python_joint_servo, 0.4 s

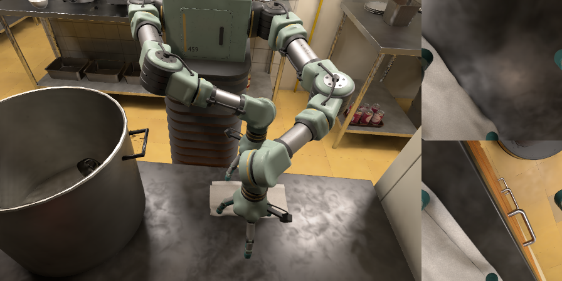R joints 89 -17 -111 79 -111 82 129, 392 179 25, -1 0 -100, -54 84 0, 142, tips 0 -81 147, 71 41 146, -70 41 147. L joints 83 24 -98 70 -120 92 23, 598 164 34, 0 -1 -100, 100 6 0, 142, tips 0 82 147, 69 -38 148, -70 -40 147. Torso joints 445. Camera 960 82 693, -72 -4 -70, -9 100 3
right.servo_j([1.545, -0.292, -1.941, 1.375, -1.932, 1.433, 2.252])
right.gripper.move(0.142)
right.move_thumb(0.000, -0.081, 0.147)
right.move_index(0.071, 0.041, 0.146)
right.move_middle(-0.070, 0.041, 0.147)
left.servo_j([1.448, 0.424, -1.705, 1.224, -2.099, 1.611, 0.396])
left.gripper.move(0.142)
left.move_thumb(0.000, 0.082, 0.147)
left.move_index(0.069, -0.038, 0.148)
left.move_middle(-0.070, -0.040, 0.147)
torso.move(0.445)

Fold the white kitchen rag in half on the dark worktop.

right.servo_j([1.557, -0.290, -1.932, 1.379, -1.924, 1.442, 2.247])
right.move_thumb(0.000, -0.082, 0.147)
right.move_middle(-0.071, 0.041, 0.147)
left.servo_j([1.459, 0.427, -1.705, 1.229, -2.094, 1.622, 0.393])
left.move_index(0.071, -0.040, 0.147)
left.move_middle(-0.071, -0.041, 0.146)
